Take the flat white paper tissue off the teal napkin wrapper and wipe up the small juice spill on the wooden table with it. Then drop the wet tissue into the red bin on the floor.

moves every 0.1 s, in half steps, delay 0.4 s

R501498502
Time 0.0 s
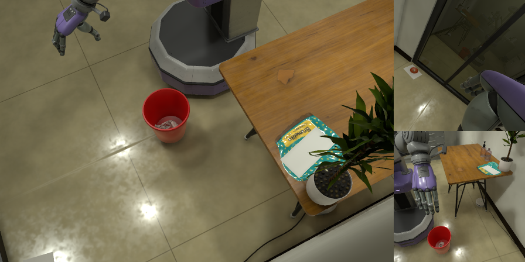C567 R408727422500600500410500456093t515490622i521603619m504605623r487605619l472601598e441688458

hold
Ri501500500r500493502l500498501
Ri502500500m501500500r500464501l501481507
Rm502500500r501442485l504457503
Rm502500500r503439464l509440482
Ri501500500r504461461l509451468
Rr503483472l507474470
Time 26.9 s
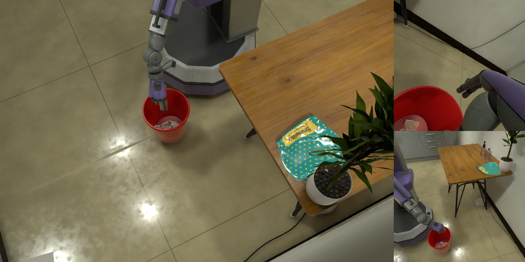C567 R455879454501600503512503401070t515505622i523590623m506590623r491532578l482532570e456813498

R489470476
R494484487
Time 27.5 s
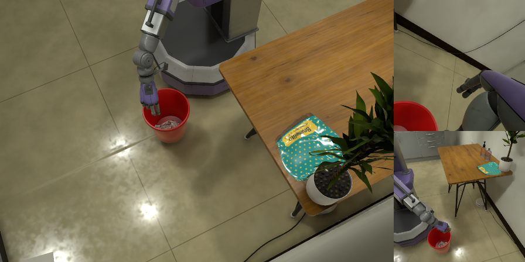C567 R449862439501600503512503401070t515505622i523590623m506590623r491532578l482532570e451800486

hold
hold
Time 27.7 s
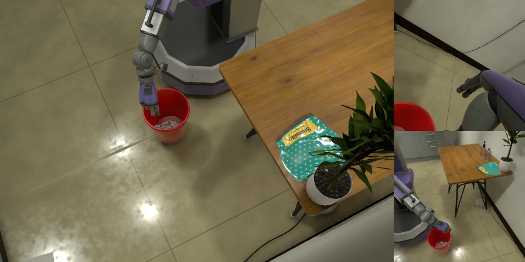C567 R449861439501600503512503401070t515505622i523590623m506590623r491532578l482532570e450799485

hold
hold
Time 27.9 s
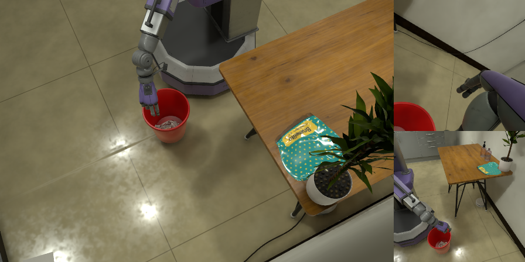C567 R449861439501600503512503401070t515505622i523590623m506590623r491532578l482532570e450799485

hold
hold
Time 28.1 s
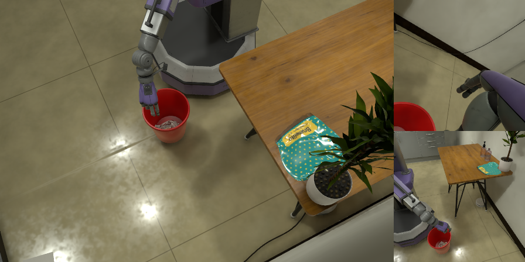C567 R449861439501600503512503401070t515505622i523590623m506590623r491532578l482532570e450799485

hold
hold
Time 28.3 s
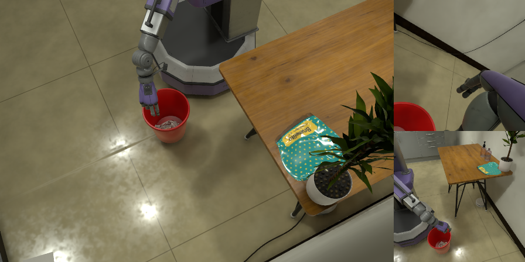C567 R449861439501600503512502401070t515505622i523590623m506590623r491532578l482532570e450799485

hold
hold
